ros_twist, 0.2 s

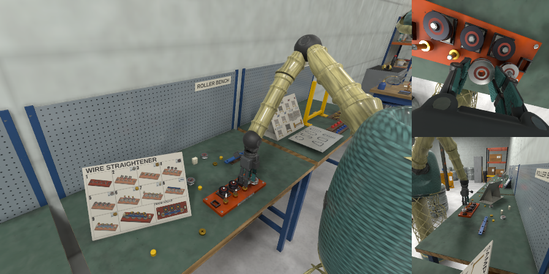R 512 -297 95, 0 0 -100, -35 -94 1, 49. Base. Camera 290 603 808, 41 -79 -46, -88 -47 2

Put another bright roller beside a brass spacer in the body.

twist: {linear: {x: 0.000, y: -0.003, z: -0.060}, angular: {x: 0.00, y: 0.00, z: 0.00}}
gripper: {position: 0.041}
cmd_vel: {linear: {x: 0.000, y: 0.000}, angular: {z: 0.00}}
